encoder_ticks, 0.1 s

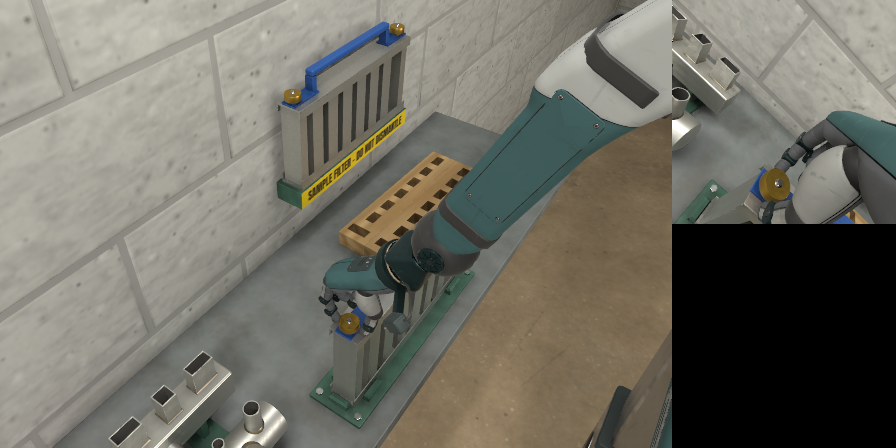R joints 90 29 127 -13 0, 71 -486 197, 0 1 -100, 0 -100 -1, 18, tips 13 24 124, 18 70 125, 6 45 69. Torso joints 803. Base. Camera 500 -213 844, -61 -42 -67, -58 82 0
3078,2377,3496,1902,2044,18,13,24,124,18,70,125,6,45,69,803,0,0,2048

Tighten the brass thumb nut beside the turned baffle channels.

3078,2377,3496,1902,2043,9,-3,31,124,32,63,125,6,45,68,803,0,0,2048
